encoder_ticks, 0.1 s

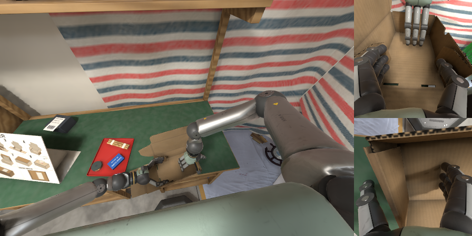R joints 77 31 -117 114 -65 -24 72, 362 -142 762, 0 -3 -100, -15 99 -3, 126, tips 0 -90 137, 23 63 148, 0 63 148, -23 65 146. L joints 22 54 -80 103 -7 21 116, 340 29 781, 15 -94 -31, -99 -15 0, 102, tips 0 60 145, 23 -60 147, 0 -60 147, -23 -60 147. Torso joints 767. Base. Head -10 50. Camera 128 -12 1489, 63 -11 -77, -17 -99 0
2922,2396,717,3345,1313,1774,2870,126,0,-90,137,23,63,148,0,63,148,-23,65,146,2301,2658,1133,3218,1965,2287,3373,102,0,60,145,23,-60,147,0,-60,147,-23,-60,147,767,0,0,2048,1935,2617

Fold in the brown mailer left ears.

2917,2377,710,3333,1297,1763,2889,120,0,-90,136,23,58,150,0,58,150,-23,65,146,2302,2651,1133,3217,1963,2281,3375,111,0,65,144,23,-62,146,0,-63,146,-23,-61,147,767,0,0,2048,1935,2617
